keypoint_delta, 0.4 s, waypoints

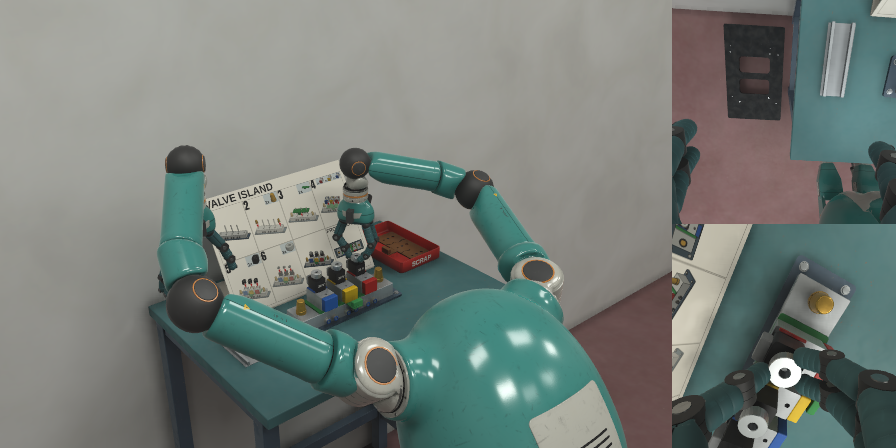R 25 878 1636, -1 100 0, 93 0 -38, 17, tips 0 -18 145, 12 15 146, -12 15 146. L -291 746 1317, 0 100 0, 79 0 61, 126, tips 0 75 145, 12 -74 147, -12 -74 147. Base. Camera 1007, -1 44 90, 100 3 0

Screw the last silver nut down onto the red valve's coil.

R500499499526500507476500494t500516494i500490496m500491496 L500500500 B500500500
